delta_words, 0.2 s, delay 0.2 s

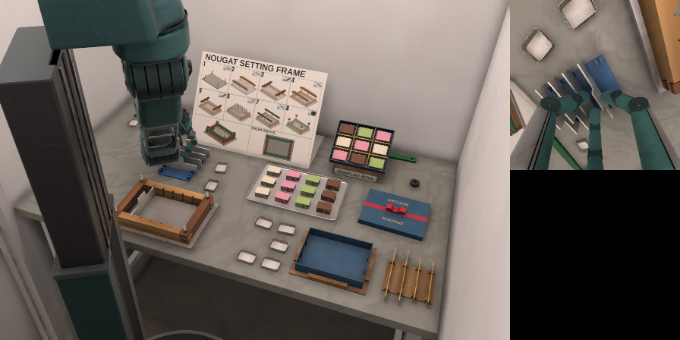R -239 951 1249, 0 100 0, -99 0 -16, 22, tips 0 -19 153, 16 10 152, -17 10 153. Base. Camera 1012, 0 63 78, 100 0 0

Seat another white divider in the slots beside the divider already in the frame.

R left 1 down 12i500500500m500500500
